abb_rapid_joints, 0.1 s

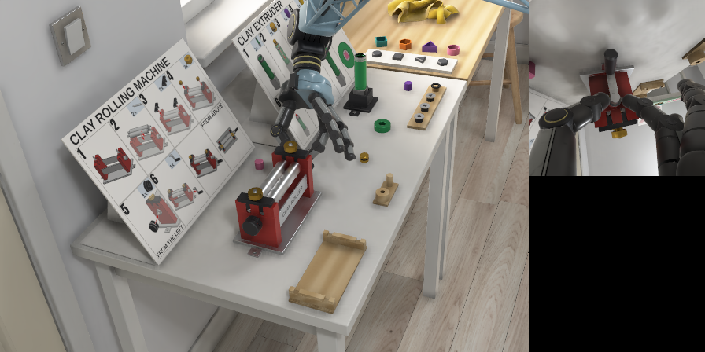R joints 21 71 -33 72 69 93 134, 723 -305 78, 12 75 -64, -90 35 24, 18, tips 0 -23 175, 30 96 176, 0 18 177, -30 99 175. Torso joints 530. Base. Camera 706 915 917, 7 -80 -59, -100 -1 -9
MoveAbsJ [20.7,71.3,-33.4,72.3,69.3,93.0,133.7], vmax, fine, tool0;
g_MoveTo 17.9;
Set_thumb [0.0,-23.0,175.2];
Set_index [30.3,96.3,175.5];
Set_middle [0.0,18.2,177.3];
Set_ring [-30.3,98.6,175.0];
Set_torso [529.9];
Set_base [0.0,0.0,0.0];

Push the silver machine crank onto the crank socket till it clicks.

MoveAbsJ [20.8,69.4,-35.0,72.8,68.7,95.2,134.0], vmax, fine, tool0;
g_MoveTo 29.8;
Set_thumb [0.0,-29.9,175.1];
Set_index [30.3,111.9,166.3];
Set_middle [0.0,25.6,177.2];
Set_ring [-30.3,113.1,165.8];
Set_torso [528.9];
